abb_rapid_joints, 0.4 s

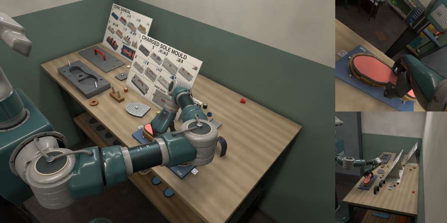R joints 84 27 -98 81 115 -103 -125, 467 -81 52, 0 -4 -100, -100 -2 0, 28, tips 16 17 106, 16 76 108, 6 44 74, -10 40 66, -22 39 59. Torso joints 683. Base. Camera 46 -519 772, 52 52 -68, 70 -71 -1
MoveAbsJ [84.4,26.6,-97.9,80.7,115.3,-102.8,-125.0], vmax, fine, tool0;
g_MoveTo 27.7;
Set_thumb [15.7,17.2,106.4];
Set_index [16.2,76.2,107.7];
Set_middle [6.2,43.6,74.2];
Set_ring [-9.9,40.3,66.5];
Set_little [-21.6,38.9,59.3];
Set_torso [682.5];
Set_base [0.0,0.0,0.0];

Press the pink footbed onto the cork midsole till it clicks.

MoveAbsJ [86.6,27.1,-95.9,81.6,117.4,-105.7,-123.3], vmax, fine, tool0;
g_MoveTo 27.9;
Set_thumb [15.6,16.9,106.3];
Set_index [16.2,76.5,107.6];
Set_ring [-10.0,40.6,66.1];
Set_little [-20.6,39.3,59.9];
Set_base [0.2,-0.2,0.0];
